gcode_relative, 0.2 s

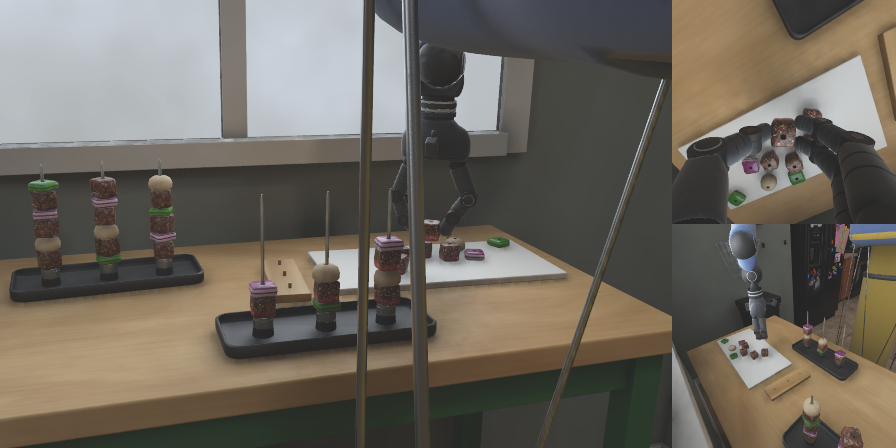R 765 -262 103, 1 0 -100, 63 77 1, 27, tips 0 -26 176, 15 23 178, -15 23 178. Camera -246 346 414, 89 -38 -26, -39 -92 2

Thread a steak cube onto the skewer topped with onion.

G91 G1 X-14.6 Y44.6 Z26.4 A-0.3 B-0.1 C4.3 S12.0
